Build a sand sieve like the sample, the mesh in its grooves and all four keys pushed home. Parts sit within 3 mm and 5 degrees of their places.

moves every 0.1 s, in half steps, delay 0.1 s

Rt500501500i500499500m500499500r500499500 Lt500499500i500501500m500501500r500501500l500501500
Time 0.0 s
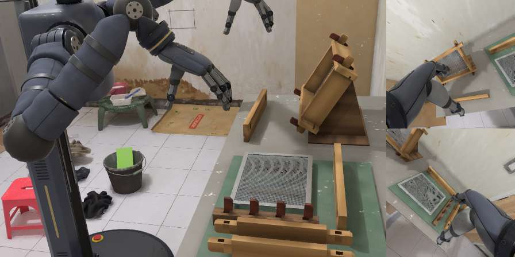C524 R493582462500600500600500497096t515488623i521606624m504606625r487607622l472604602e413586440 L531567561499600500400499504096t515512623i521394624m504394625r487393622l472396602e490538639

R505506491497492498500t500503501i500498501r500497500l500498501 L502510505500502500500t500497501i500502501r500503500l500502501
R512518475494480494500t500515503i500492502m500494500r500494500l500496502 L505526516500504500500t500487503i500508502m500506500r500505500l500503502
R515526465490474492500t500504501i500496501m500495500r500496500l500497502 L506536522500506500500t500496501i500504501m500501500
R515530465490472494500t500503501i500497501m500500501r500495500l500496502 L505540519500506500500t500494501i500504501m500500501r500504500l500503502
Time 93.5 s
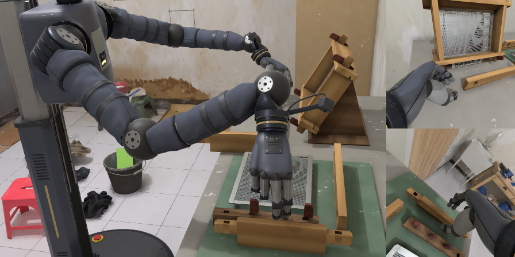C524 R530623426500600500481500402044t515517624i524577625m506577625r490540566l479539560e464604473 L560635614483576437403500525024t515472624i521433625m504433625r487433622l472431609e471595682

hold
hold
R500500500
R500502500t500503500i500497500m500497500
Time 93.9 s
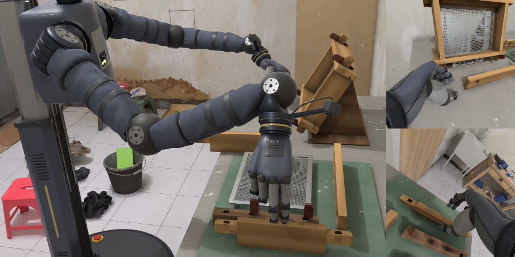C524 R530623425501600500475500403044t515518624i524576625m506577625r490540566l479539560e464603474 L560636614483576437403500525024t515472624i521433625m504433625r487433622l472431609e471595682

R500512500t500505500i500498500m500498500r500500499
R500522504t500503500i500497500m500497500 L500500500
R500528504t500502500i500499500m500499500
R502530505t500507498i500496499m500496499r500500498l500500499
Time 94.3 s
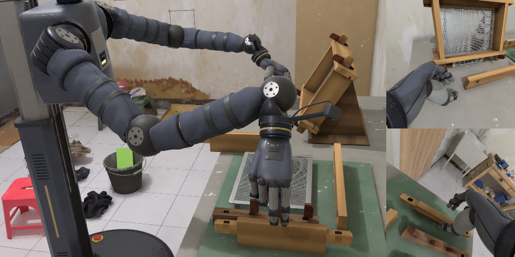C524 R530627426501600500475500403037t515521625i524573625m506574625r490540566l479539559e463605474 L560636614484576437403500525024t515472624i521433625m504433625r487433622l472431609e471595682

R503530504t500501500i500499500m500499500r500500501l500500501
R502530501t500505499i500497500m500497500r500500499l500500499
R500528500t500500501r500500501l500500501
R500528500t500503500i500499500l501500500
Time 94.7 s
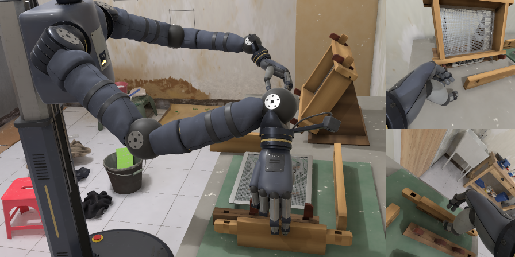C524 R530633426501600500475500403032t515525624i524571625m506572625r490540566l479539559e463607475 L560636614484576437403500525024t515472624i521433625m504433625r487433622l472431609e471595682

R500518500t501510498i500495499m500495499r500501498l500500498
Rt500501500i500499500m500499500r500501500l500499500
Rt500506498i500496499m500496499r500500499l500500499
Rt499494501i500501501m500501501r500500502l500500501
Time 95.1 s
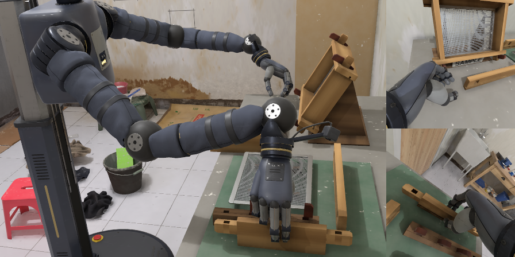C524 R530636426501600500475500403022t516530623i524567625m506568625r490541565l479539559e462608476 L560636614483576437403500525024t515472624i521433625m504433625r487433622l472431609e471595682

Rt499498501i500498501m500498501
R499498502t500498501i500501501m500500501r500500501
R498500503t501508499i500497499m500496499r500500498l500500499
R498500503t500502500m500498500r500499500l501500500
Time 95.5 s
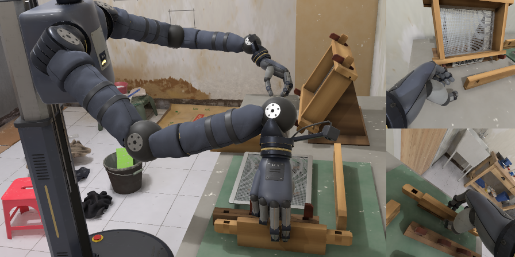C524 R530636426501600499475500403023t515528624i524566626m506567625r490541566l479539559e462609476 L560636614483576437403500525024t515472624i521433625m504433625r487433622l472431609e471595682

Rt500498501i500499500m500499500r500500501l500500501
Rr500500501
hold
Rt500501500m500499500
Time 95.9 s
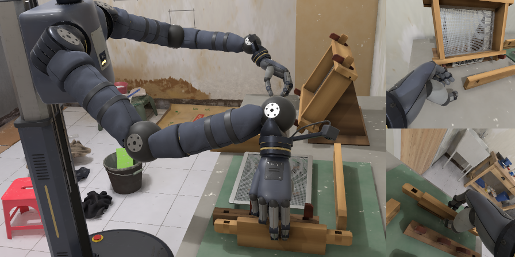C524 R530636427501600499475500403021t515529624i524565625m506565625r490540566l478539560e462609476 L560636614483576437403500525024t515472624i521433625m504433625r487433622l472431609e471595682

Rt500506500i500495500m500495500
hold
Rt500505500i500495500m500495500
Rt500501500i500499500m500499500
